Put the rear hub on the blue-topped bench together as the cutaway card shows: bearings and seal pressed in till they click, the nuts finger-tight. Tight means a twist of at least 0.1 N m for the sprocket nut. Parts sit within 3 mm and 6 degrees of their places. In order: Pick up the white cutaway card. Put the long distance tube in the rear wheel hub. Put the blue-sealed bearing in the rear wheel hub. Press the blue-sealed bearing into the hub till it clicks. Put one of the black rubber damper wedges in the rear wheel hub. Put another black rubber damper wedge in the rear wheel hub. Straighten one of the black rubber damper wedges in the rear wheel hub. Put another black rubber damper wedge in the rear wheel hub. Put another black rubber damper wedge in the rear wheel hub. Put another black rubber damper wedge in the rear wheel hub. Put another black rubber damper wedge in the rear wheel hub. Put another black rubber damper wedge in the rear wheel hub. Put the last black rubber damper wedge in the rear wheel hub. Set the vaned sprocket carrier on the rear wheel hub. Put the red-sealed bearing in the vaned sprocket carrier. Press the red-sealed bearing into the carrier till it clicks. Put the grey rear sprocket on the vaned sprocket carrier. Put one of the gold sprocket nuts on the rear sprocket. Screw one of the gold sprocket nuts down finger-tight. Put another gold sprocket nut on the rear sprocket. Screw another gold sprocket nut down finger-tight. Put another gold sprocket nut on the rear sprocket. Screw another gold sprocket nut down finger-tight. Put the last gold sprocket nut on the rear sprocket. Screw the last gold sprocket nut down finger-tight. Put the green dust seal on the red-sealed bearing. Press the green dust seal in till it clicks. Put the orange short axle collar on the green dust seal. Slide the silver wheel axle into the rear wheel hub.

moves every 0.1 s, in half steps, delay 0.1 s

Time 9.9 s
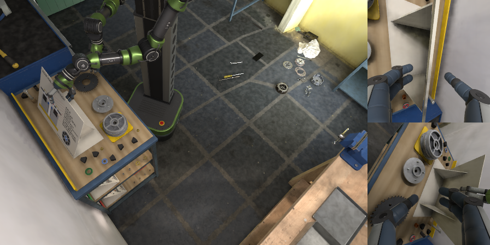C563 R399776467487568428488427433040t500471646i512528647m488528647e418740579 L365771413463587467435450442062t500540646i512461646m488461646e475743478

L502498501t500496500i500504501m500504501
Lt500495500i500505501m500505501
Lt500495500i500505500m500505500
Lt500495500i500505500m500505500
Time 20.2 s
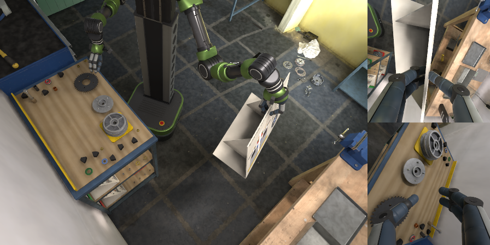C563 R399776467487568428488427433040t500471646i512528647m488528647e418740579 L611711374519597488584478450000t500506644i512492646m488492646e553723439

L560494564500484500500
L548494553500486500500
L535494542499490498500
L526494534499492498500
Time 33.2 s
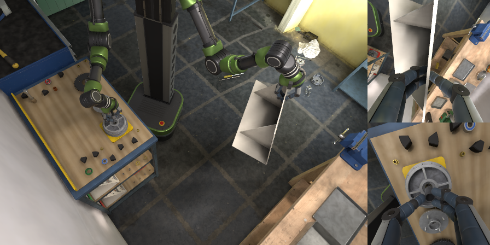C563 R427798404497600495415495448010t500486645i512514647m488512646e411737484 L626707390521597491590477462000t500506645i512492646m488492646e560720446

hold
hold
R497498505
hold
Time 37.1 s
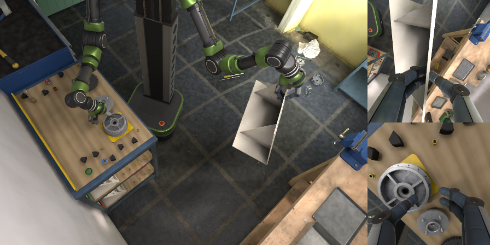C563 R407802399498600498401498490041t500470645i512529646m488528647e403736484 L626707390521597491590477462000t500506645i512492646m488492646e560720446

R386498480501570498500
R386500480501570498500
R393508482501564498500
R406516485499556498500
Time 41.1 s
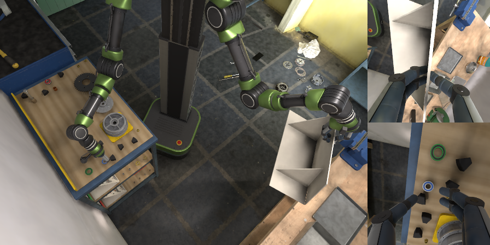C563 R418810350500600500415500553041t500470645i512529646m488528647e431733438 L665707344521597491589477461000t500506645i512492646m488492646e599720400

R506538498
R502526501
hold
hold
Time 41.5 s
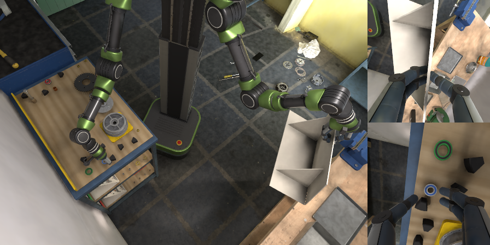C563 R419815349500600500415500553041t500470645i512529646m488528647e431732436 L665707344521597491589477461000t500506645i512492646m488492646e599720400

hold
hold
hold
hold
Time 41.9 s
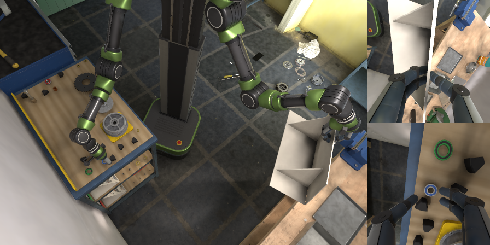C563 R419815349500600500415500553041t500470645i512529646m488528647e431732436 L665707344521597491589477461000t500506645i512492646m488492646e599720400

R497512505
R496524507
R496534507
R495536505
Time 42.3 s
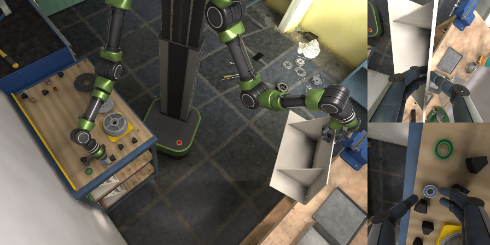C563 R419819349500600500415500553041t500470645i512529646m488528647e430731435 L665707344521597491589477461000t500506645i512492646m488492646e599720400

R497534503
R497530503
R499518504
hold
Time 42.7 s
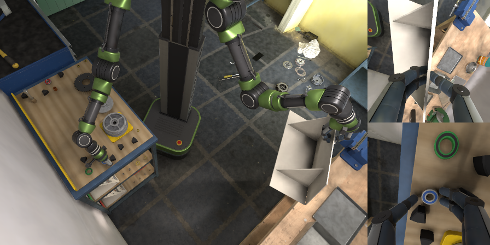C563 R418825349500600500415500553041t500470645i512529646m488528646e429727430 L665707344521597491589477461000t500506645i512492646m488492646e599720400

hold
hold
R499502504500500500500
Ri500500501
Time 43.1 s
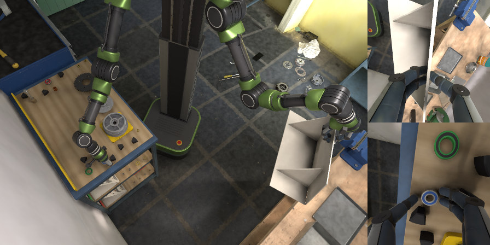C563 R418825349500600500415500553041t500470645i512529646m488528646e429727430 L665707344521597491589477461000t500506645i512492646m488492646e599720400

hold
R499500504t500503501i500497501m500497501
R499498504t500504500i500495500m500496500
R499496504t500505500m500495500
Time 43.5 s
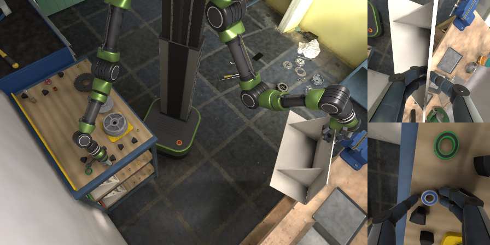C563 R418824349500600500415500553040t500471646i512528647m488528647e429727430 L665707344521597491589477461000t500506645i512492646m488492646e599720400

Rt500505500i500494500m500494500
Rt500505500i500495500m500495500
Rt500505500i500495500m500495500
Rt500499500i500494500m500500499
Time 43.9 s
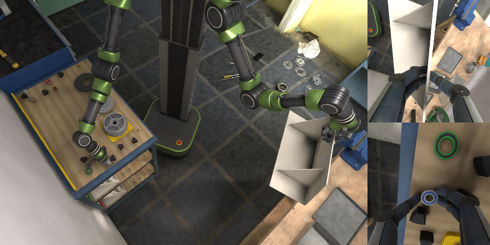C563 R418824349500600500415500553030t500476646i512523647m488523647e429727431 L665707344521597491589477461000t500506645i512492646m488492646e599720400

Rt500503499i500498499m500497499
Rt500508497i500495498m500494498
Rt500511497i500495498m500493498
hold
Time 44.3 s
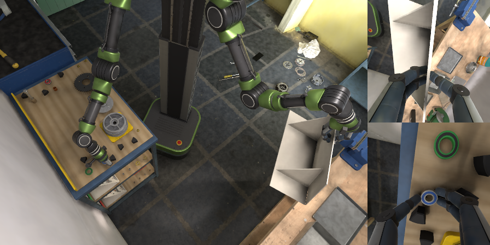C563 R418824349500600500415500553028t500477645i512521647m488523647e429727431 L665707344521597491589477461000t500506645i512492646m488492646e599720400

Ri500494498m500493498
Rt500508498m500492498
hold
hold
R499478504
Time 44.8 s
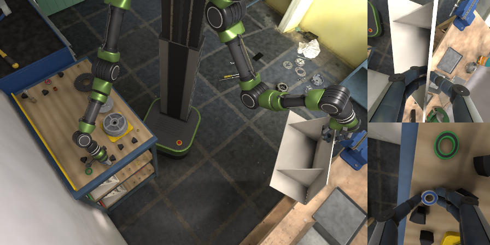C563 R418824349500600500415500553027t500477645i512521646m488523647e429727431 L665707344521597491589477461000t500506645i512492646m488492646e599720400

R499454504
R501422512500498500500
R504398528
R509394562t500509497i500493498
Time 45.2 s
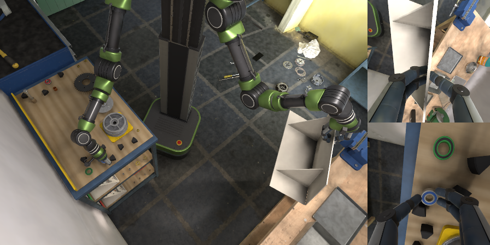C563 R418818350500600500415500552027t500477645i512521646m488522647e431731436 L665707344521597491589477461000t500506645i512492646m488492646e599720400

R513406598500498500500t500511497i500492498m500491498
R518438630502496499500t500512496i500491497m500490497
R520466646502496499500
R522488654502496501500
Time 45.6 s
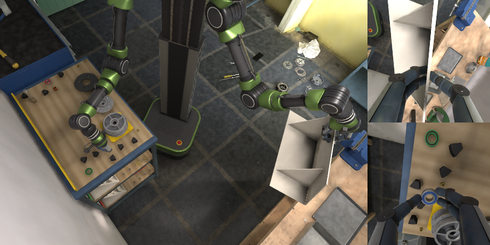C563 R421801364500600499414500551027t500478645i512521646m488522647e437742454 L665707344521597491589477461000t500506645i512492646m488492646e599720400

R522498654502496501500
R522500645
R519504628502496499500
R513514592
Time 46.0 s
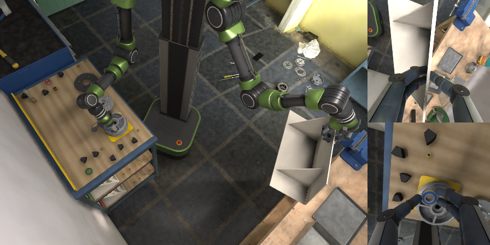C563 R425800393499600500413499549027t500478645i512521646m488522647e447749483 L665707344521597491589477461000t500506645i512492646m488492646e599720400

R507526556
R501522527
R499514511
R499504504
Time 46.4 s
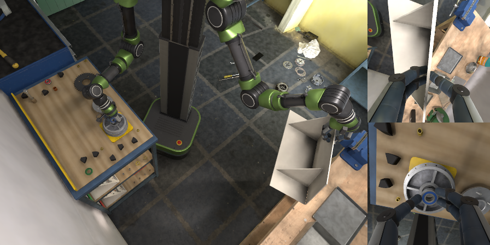C563 R427803403499600500412499548027t500478645i512521646m488522647e450750488 L665707344521597491589477461000t500506645i512492646m488492646e599720400

hold
hold
hold
R499498502
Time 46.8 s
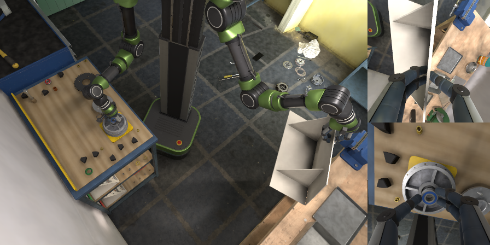C563 R427804403499600501412499548027t500478645i512521646m488522647e450750489 L665707344521597491589477461000t500506645i512492646m488492646e599720400

hold
hold
hold
R499508502502500499500
R499516502
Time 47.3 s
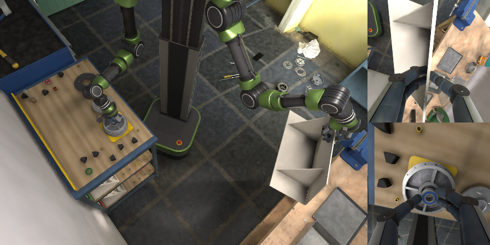C563 R427803403499600501412499548027t500478645i512521646m488522647e450750488 L665707344521597491589477461000t500506645i512492646m488492646e599720400

R499520502501500498500
R499516502
R499510502
hold
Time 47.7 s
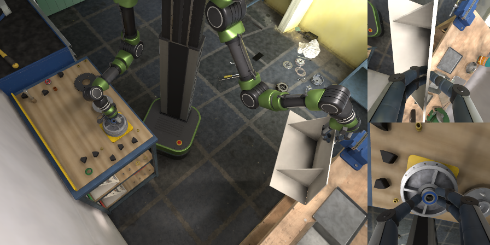C563 R427806403500600502412499548027t500478645i512521646m488522647e450750488 L665707344521597491589477461000t500506645i512492646m488492646e599720400

hold
hold
hold
Rt500506499i500496499m500495499
Rt500499500i500499500m500499500
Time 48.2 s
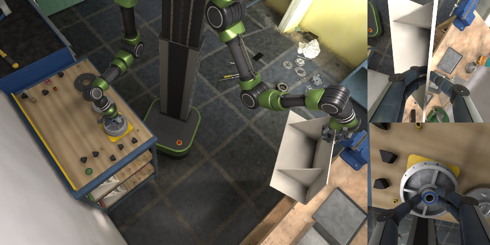C563 R427807403500600502412499548027t500478645i512521646m488522647e450750488 L665707344521597491589477461000t500506645i512492646m488492646e599720400

Rt500498500i500501500m500501500
Rt500498500i500503500m500503500
Rt500497500i500504500m500505500
Ri500504500
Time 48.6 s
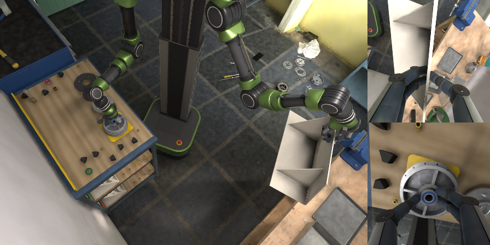C563 R427807403500600502412499548030t500475645i512522647m488523647e450750488 L665707344521597491589477461000t500506645i512492646m488492646e599720400

hold
Rm500505501
Rm500505501
Rm500506501
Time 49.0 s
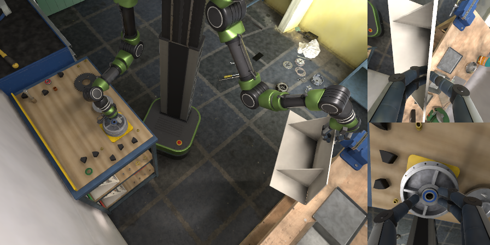C563 R427807402500600502412499548035t500473645i512526647m488525646e450750488 L665707344521597491589477461000t500506645i512492646m488492646e599720400

R499498502
R499492502m500507501
R497486503m500507501
R497482503m500502501
R499484502i500501500m500498500
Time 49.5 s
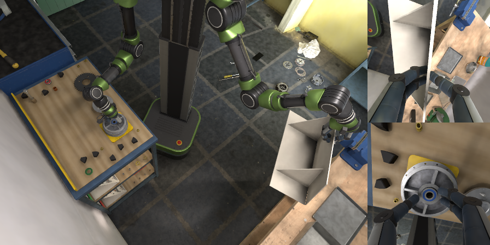C563 R427805403500600502412499548039t500473645i512526647m488531647e450750488 L665707344521597491589477461000t500506645i512492646m488492646e599720400

Rm500496500
Rt500499500m500497499
R499498502
hold
hold
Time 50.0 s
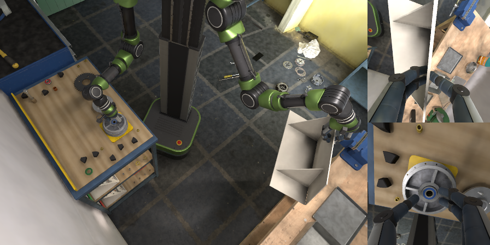C563 R427804402500600502412499548038t500472646i512527647m488527646e450750488 L665707344521597491589477461000t500506645i512492646m488492646e599720400

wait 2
R499500504496500495500t500508500i500491500m500492500
R501500504491500490500t500512500i500488500m500489500
R499504504t500512500i500488500m500488500
R499508502t500511500i500489500m500488500
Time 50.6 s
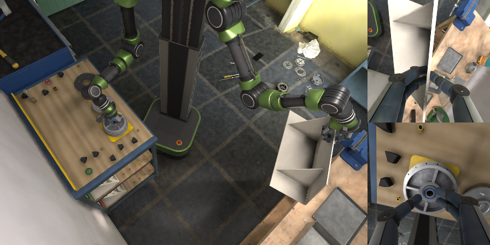C563 R427804403503600499412504548022t500480646i512519647m488520647e450750488 L665707344521597491589477461000t500506645i512492646m488492646e599720400

R499512502t500506498i500495498m500495499
R499514502t500503500i500497500m500498500
R499514502t500505498i500496499m500496499
R499512502t500512495i500490497m500490497
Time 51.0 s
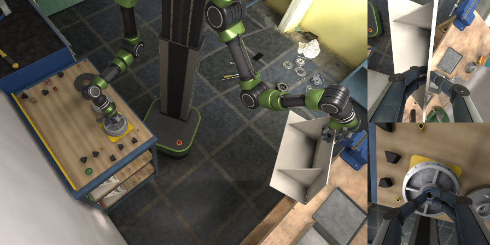C563 R427806403504600498412505548007t500488645i512512646m488512646e450750488 L665707344521597491589477461000t500506645i512492646m488492646e599720400

R499510502t500501500i500499500m500499500
Rt500504499i500496499m500497499
R501498502t500506497i500495498m500495498
R501488502t500507497i500496499m500496499
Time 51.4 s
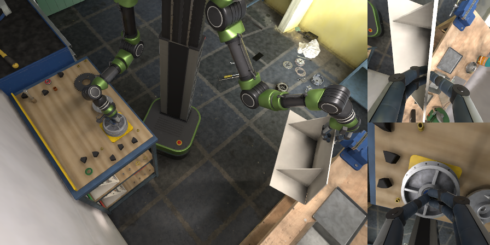C563 R427807403504600498412505548000t500494643i512506644m488507644e450750488 L665707344521597491589477461000t500506645i512492646m488492646e599720400

R499480502t500494503i500504502m500504502
R499476502m500505503
hold
hold
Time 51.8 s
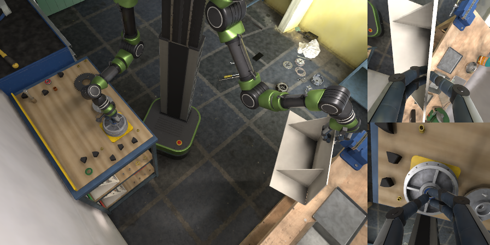C563 R427804402504600498412505548001t500491645i512509646m488509646e450750489 L665707344521597491589477461000t500506645i512492646m488492646e599720400

hold
hold
hold
hold
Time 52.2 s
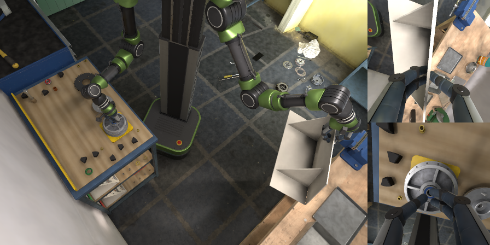C563 R427804403504600498412505548003t500489645i512510646m488510647e450750488 L665707344521597491589477461000t500506645i512492646m488492646e599720400

R499480496t500495500i500505500m500504500
R504464484t500487500i500513500m500513500
R515464450501502502500t500485500i500515500m500514500
R529480413t500489500
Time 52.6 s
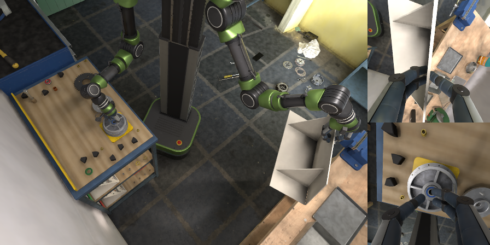C563 R428800401504600498412505548018t500482645i512517646m488517647e450750488 L665707344521597491589477461000t500506645i512492646m488492646e599720400

R539496379501504504500m500506500
R542510368503504503500
R538538385501504504500
R528564415501502504500
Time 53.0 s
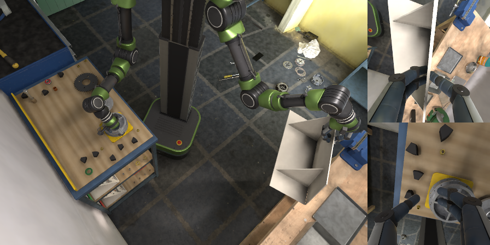C563 R434800380502600500413502550034t500474645i512525646m488525647e445748474 L665707344521597491589477461000t500506645i512492646m488492646e599720400

R516572454499502502500
R505562482
R500538500498502501500
hold
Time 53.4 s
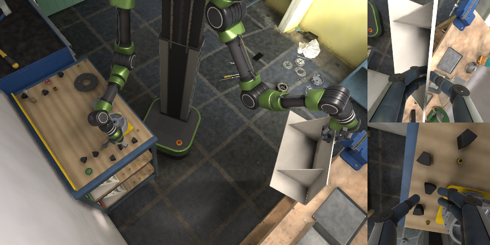C563 R437811371500600500414500551034t500474645i512525646m488525647e443746463 L665707344521597491589477461000t500506645i512492646m488492646e599720400

hold
hold
R499500502
hold
